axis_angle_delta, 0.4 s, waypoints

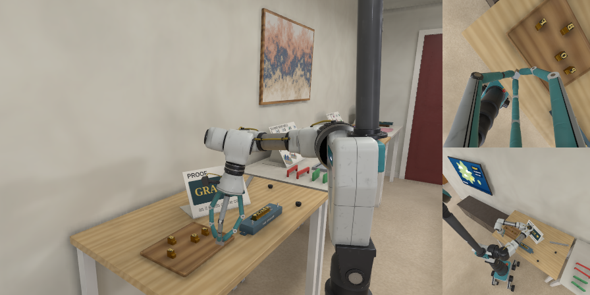R 373 -6 94, 17 10 -98, 5 -99 -9, 14, tips 0 -11 198, 14 6 199, -13 5 199. Base. Camera 160 769 544, 26 -94 -21, -96 -26 0

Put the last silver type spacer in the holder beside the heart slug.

position: -2.6 -12.3 0.3; rotation: -0.15 0.20 -0.97 12.5; gripper: 0.0; thumb: 0.0 0.2 -0.1; index: -1.1 -0.2 -0.3; middle: 1.0 -0.3 -0.4
base: 0.0 0.0 0.0
